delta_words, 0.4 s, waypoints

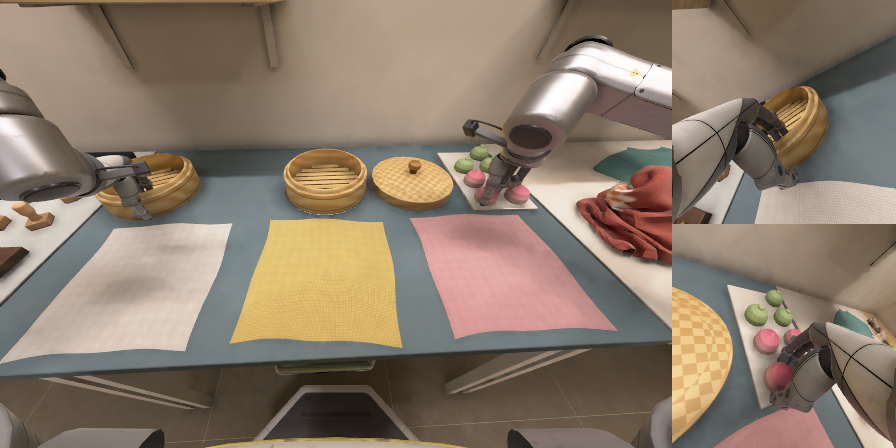R 355 325 413, 0 100 0, 71 0 71, 43, tips 13 19 134, 26 79 135, 7 78 136, -11 43 71. L -406 312 367, -10 98 19, 47 22 -86, 55, tips 13 -15 134, 25 -86 135, 7 -87 135, -11 -87 131. Base. Head 0 46. Camera 1154, 0 72 69, 100 0 0

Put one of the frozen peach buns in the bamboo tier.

R up 2 close 17t501513498i500493499m500494498r500500495 Lt500501500r500500500
